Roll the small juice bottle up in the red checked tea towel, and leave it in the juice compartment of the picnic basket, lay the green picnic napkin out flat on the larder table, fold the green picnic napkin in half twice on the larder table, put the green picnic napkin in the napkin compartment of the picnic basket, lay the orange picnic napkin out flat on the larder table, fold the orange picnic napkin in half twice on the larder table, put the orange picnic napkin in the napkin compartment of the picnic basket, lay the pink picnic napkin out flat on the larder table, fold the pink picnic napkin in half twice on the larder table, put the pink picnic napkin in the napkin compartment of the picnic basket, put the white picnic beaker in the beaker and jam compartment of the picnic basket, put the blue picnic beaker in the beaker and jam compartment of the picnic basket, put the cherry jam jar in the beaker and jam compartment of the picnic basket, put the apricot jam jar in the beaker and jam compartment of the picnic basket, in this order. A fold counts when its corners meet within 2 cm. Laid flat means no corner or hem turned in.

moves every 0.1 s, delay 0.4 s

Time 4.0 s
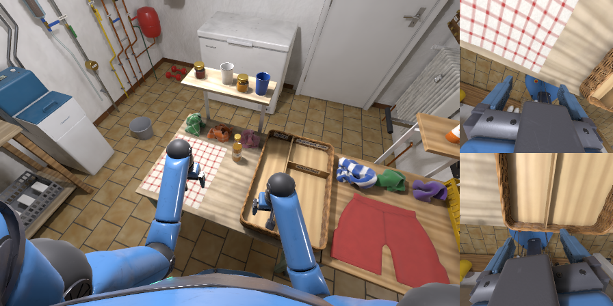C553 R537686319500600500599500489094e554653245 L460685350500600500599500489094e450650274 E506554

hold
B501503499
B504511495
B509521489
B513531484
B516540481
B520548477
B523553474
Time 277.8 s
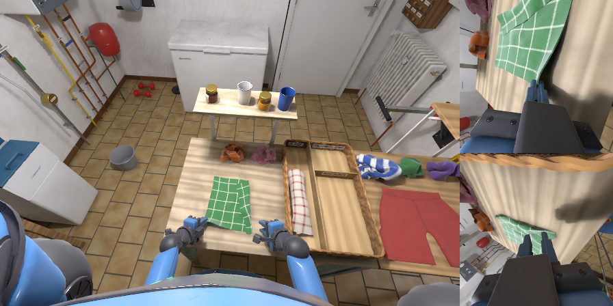C553 R534711315473581552511557418022e558645206 L473723325538571559492567426002e444645219 E506554

R512494503498488490500
R512493503498488490500
R513493502498488490500
R512494502498489491500
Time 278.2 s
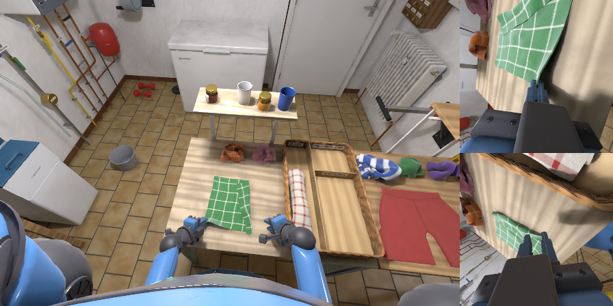C553 R540707316476586545537550422022e555647210 L473723325538571559492567426002e444645219 E506554

R510495502499491493500
R506497501499494495500
hold
R501500500500499499500
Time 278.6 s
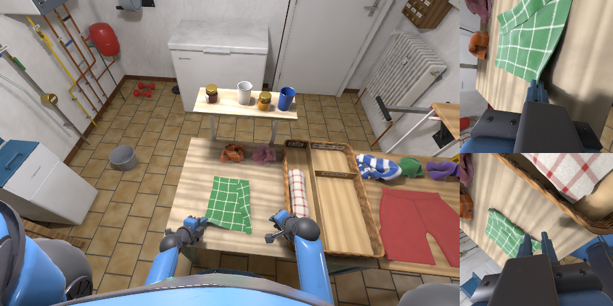C553 R547704317483591537561539431022e553648215 L473723325538571559492567426002e444645219 E506554

hold
hold
hold
R500500500500500500540 L500500500500500500520
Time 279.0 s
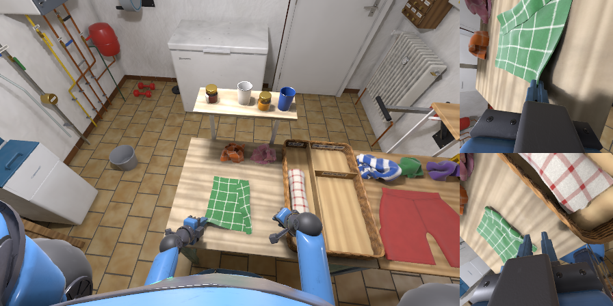C553 R549703317486593535568535435022e553649217 L473723325538571559492567426002e444645219 E506554

R500500500500500500540
R500500500500500500540
R500499500500500500540
R500499500500500500533
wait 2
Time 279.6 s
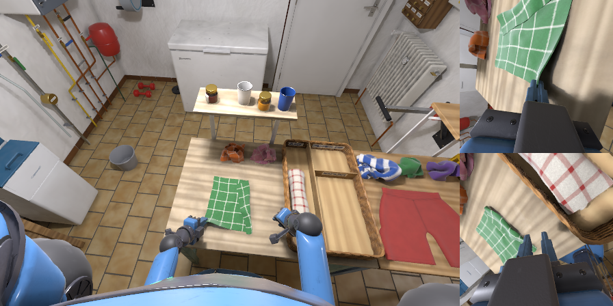C553 R549703317486593535568534436035e553649217 L473723325538571559492566426002e444645219 E506554

hold
hold
hold
R499500500
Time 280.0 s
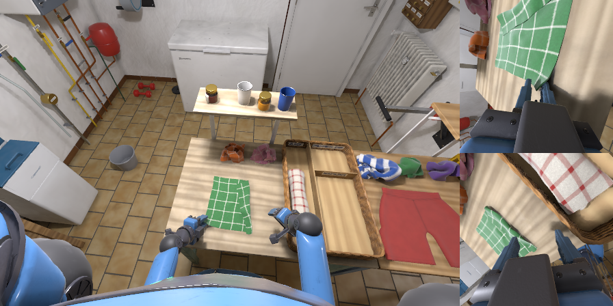C553 R549703317486593535568534436075e553649217 L473723325538571559492567426022e444645219 E506554

L500499499
R498501501499501500500 L499497498
R496501503498503500500 L497495497
R494501505497504501500 L495493496
R491502506496505501500 L495490494
R490503507496506501500 L494489493
R489503509495507501500 L494489494499500499500
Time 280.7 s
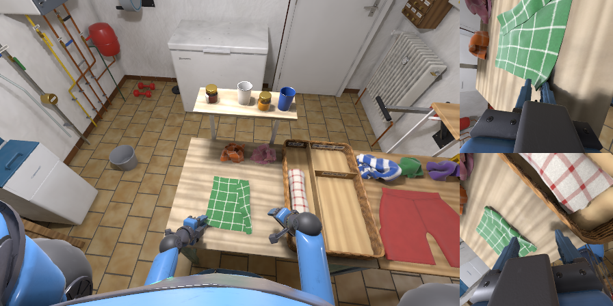C553 R548703318487593534568534435075e554649218 L472722324538571559492566426022e445645218 E506554

R488503511495507500500 L496490498496499498500
R487504512495507500500 L499492503493498496500
R486504513495507500500 L502495510490498493500
R486504514495507500500 L505497514488497491500
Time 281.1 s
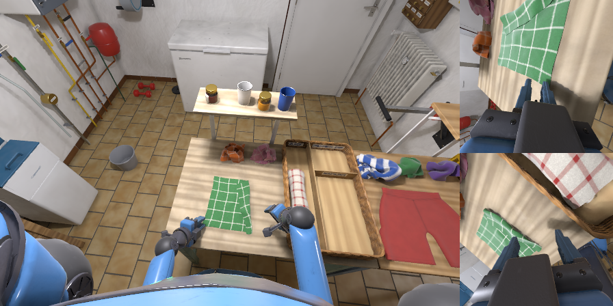C553 R545704320488594530562531428075e555650222 L470718322538571559492567426022e447643215 E506554

R487503514495507500500 L507497516487497491500
R487503515496507500500 L507497516486497492500
R487503514496507500500 L506497515486497492500
R486503514496507500500 L507498515486497491500
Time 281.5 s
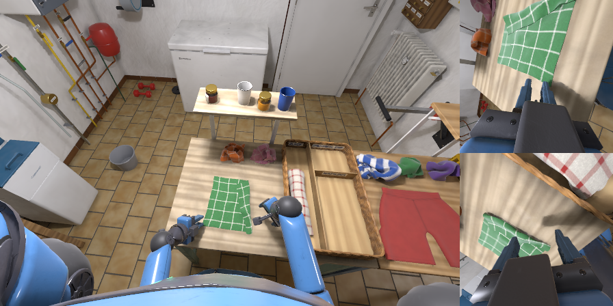C553 R539706326491597524554525420075e556652232 L470715323541574553498559419022e449644217 E506554

R486503515495507499500 L507497516486496490500
R486504515495507499500 L507496517486496491500
R485504515496508500500 L507496517486497491500
R485504514496508500500 L507496517486497491500
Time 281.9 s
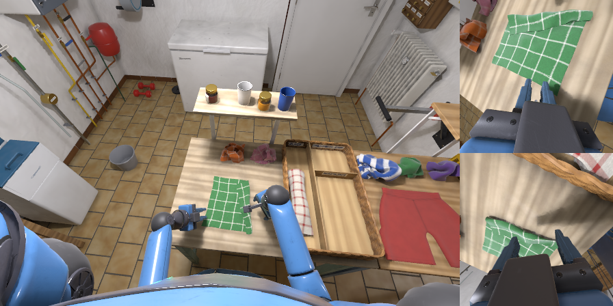C553 R534708332493598518544519413075e554653243 L473714330549578539509541409022e449649229 E506554

R486504514496507500500 L507497517488498492500
R487505514496506500500 L508499517491500493500
R487507514497505500500 L509502519494502495500
R487509515497505499500 L510506522497504497500
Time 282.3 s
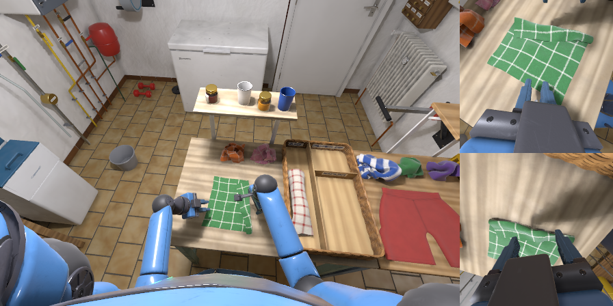C553 R527710338496599512534512407075e551652254 L476712338558577525519518403022e448652244 E506554

R487511516497505499500 L510510524499506498500
R487513516497504500500 L510511525500507498500
R488513515498504500500 L510511524500506498500
R489512513498504499500 L509511522500505499500
